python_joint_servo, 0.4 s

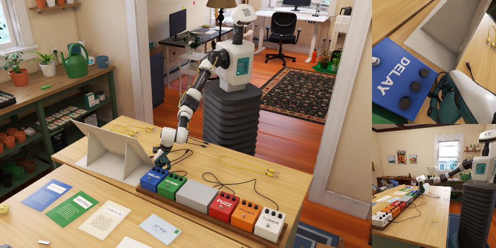R joints 32 45 46 26 -94 118, 380 -653 35, 34 23 -91, -77 -48 -41, 0, tips 17 35 106, 18 57 107, 6 45 63, -10 42 56, -22 41 51. Torso joints 430. Base. Camera 1642 -1120 1051, -80 37 -48, 42 91 0
arm.servo_j([0.561, 0.778, 0.796, 0.448, -1.642, 2.062])
arm.gripper.move(0.000)
arm.move_thumb(0.017, 0.035, 0.106)
arm.move_index(0.018, 0.057, 0.107)
arm.move_middle(0.006, 0.045, 0.063)
arm.move_ring(-0.010, 0.042, 0.056)
arm.move_little(-0.022, 0.041, 0.051)
torso.move(0.430)
base.move(0.000, 0.000, 0.000)

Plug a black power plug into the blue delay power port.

arm.servo_j([0.623, 0.764, 0.709, 0.398, -1.612, 2.028])
arm.move_thumb(0.019, 0.042, 0.103)
arm.move_index(0.019, 0.049, 0.103)
arm.move_middle(0.007, 0.044, 0.064)
arm.move_little(-0.021, 0.041, 0.052)
